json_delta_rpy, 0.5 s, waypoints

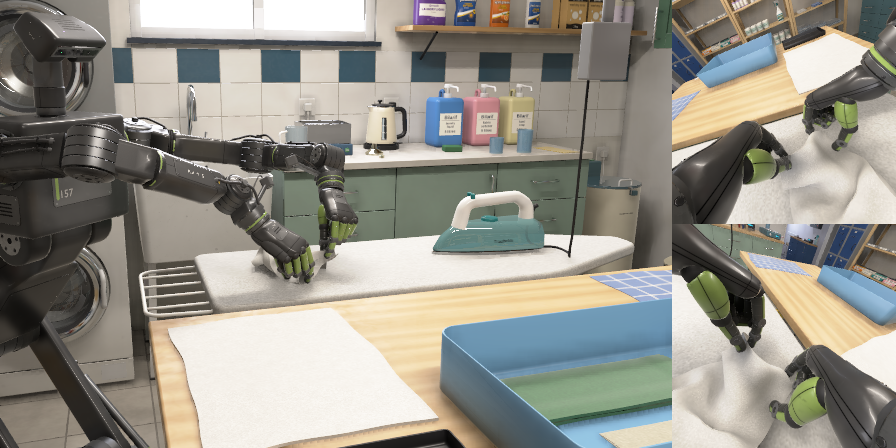R 566 129 15, -1 35 -94, 100 0 -1, 19, tips 15 23 125, 15 71 126, 7 44 74, -10 40 66, -21 39 59. L 584 215 51, -16 -23 -96, -84 54 1, 0, tips 15 -50 124, 15 -65 125, 7 -46 64, -10 -43 56, -22 -42 51. Camera 1248 -1046 462, -44 87 -24, 89 45 1

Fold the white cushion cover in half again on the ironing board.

{"right": {"position": {"x": -9.5, "y": 0.1, "z": -2.0}, "rotation": {"roll": -0.1, "pitch": 0.3, "yaw": 0.1}, "grip": 0.05, "thumb": {"thumb_x": 0.2, "thumb_y": 9.4, "thumb_z": 0.0}, "index": {"index_x": 1.1, "index_y": -12.9, "index_z": -0.1}, "middle": {"middle_x": 0.0, "middle_y": 0.0, "middle_z": 0.1}, "ring": {"ring_x": -0.1, "ring_y": 0.0, "ring_z": 0.1}, "little": {"little_x": 0.5, "little_y": 0.2, "little_z": 0.0}}, "left": {"position": {"x": 0.0, "y": 0.1, "z": 0.1}, "thumb": {"thumb_x": 1.5, "thumb_y": -12.1, "thumb_z": -5.8}, "index": {"index_x": 2.5, "index_y": 16.0, "index_z": -5.1}, "middle": {"middle_x": 0.1, "middle_y": 0.8, "middle_z": -0.3}, "ring": {"ring_x": -0.5, "ring_y": 0.4, "ring_z": 0.4}, "little": {"little_x": 0.6, "little_y": 0.9, "little_z": 0.6}}}
